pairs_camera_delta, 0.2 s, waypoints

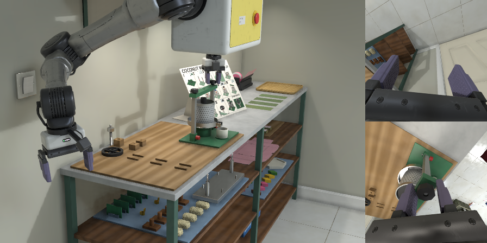R 138 -185 2145, -1 96 28, 98 -5 21, 38. L -281 118 1156, 5 94 34, -86 21 -46, 94. Base. Camera 668, 2 -96 -28

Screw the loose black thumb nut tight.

R: position x=+0 y=-1 z=+0 rotation rx=+0.0 ry=-0.1 rz=+0.0 grip=-17 | L: position x=+0 y=+0 z=+0 | base forward=+0 left=+0 turn_left=+0.0
